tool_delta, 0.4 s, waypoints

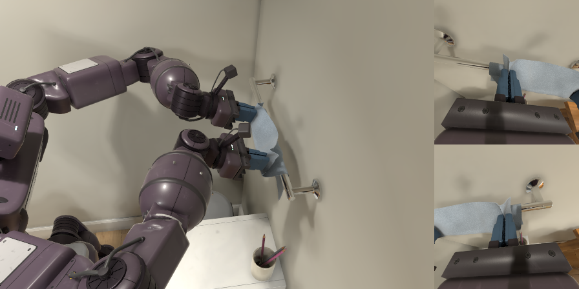R 105 643 549, 91 38 14, 15 1 -99, 2. L 88 637 706, 92 37 14, 15 0 -99, 2. Camera 1173, 0 73 68, 100 -1 0

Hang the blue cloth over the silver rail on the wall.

R500500500500500500531 L500500500500500500531
